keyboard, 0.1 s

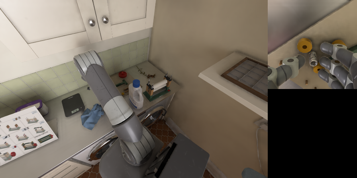R -284 822 629, 25 97 8, 1 -9 100, 27, tips 0 -26 176, 30 23 178, 0 24 178, -30 24 178. Base. Head -49 49. Camera 861, 0 76 65, 100 0 0

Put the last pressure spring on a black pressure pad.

> x7 thumb 0 6 0 index 0 -4 0 middle 0 -5 0 ring 0 -5 0
